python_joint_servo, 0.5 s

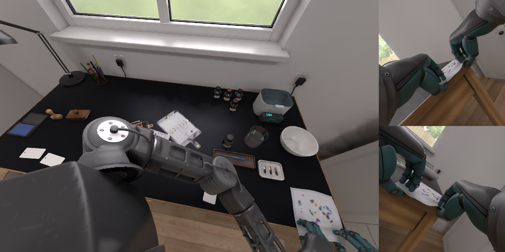R joints 48 49 -59 81 129 -32 -71, 645 -173 5, 31 47 -83, 46 69 56, 12, tips 15 34 124, 21 60 125, 4 63 125, -12 57 122. L joints 58 -17 -88 63 -12 -110 101, 552 -126 5, 49 30 -82, -69 -44 -57, 12, tips 16 -33 123, 21 -60 125, 4 -62 125, -13 -57 121. Torso joints 181. Base. Camera 182 67 582, 17 52 -84, 95 -30 0
right.servo_j([0.846, 0.850, -1.036, 1.413, 2.255, -0.555, -1.245])
right.gripper.move(0.012)
right.move_thumb(0.015, 0.034, 0.124)
right.move_index(0.021, 0.060, 0.125)
right.move_middle(0.004, 0.063, 0.125)
right.move_ring(-0.012, 0.057, 0.122)
left.servo_j([1.005, -0.295, -1.537, 1.106, -0.210, -1.923, 1.770])
left.gripper.move(0.012)
left.move_thumb(0.016, -0.033, 0.123)
left.move_index(0.021, -0.060, 0.125)
left.move_middle(0.004, -0.062, 0.125)
left.move_ring(-0.013, -0.057, 0.121)
torso.move(0.181)
base.move(0.000, 0.000, 0.000)

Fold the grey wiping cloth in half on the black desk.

right.servo_j([0.838, 0.873, -1.024, 1.428, 2.261, -0.567, -1.243])
right.gripper.move(0.000)
right.move_thumb(0.016, 0.043, 0.122)
right.move_index(0.021, 0.056, 0.124)
right.move_middle(0.004, 0.059, 0.124)
right.move_ring(-0.012, 0.055, 0.122)
left.servo_j([1.009, -0.325, -1.530, 1.069, -0.208, -1.915, 1.766])
left.gripper.move(0.000)
left.move_thumb(0.016, -0.041, 0.121)
left.move_index(0.021, -0.055, 0.124)
left.move_middle(0.004, -0.058, 0.124)
left.move_ring(-0.013, -0.055, 0.121)
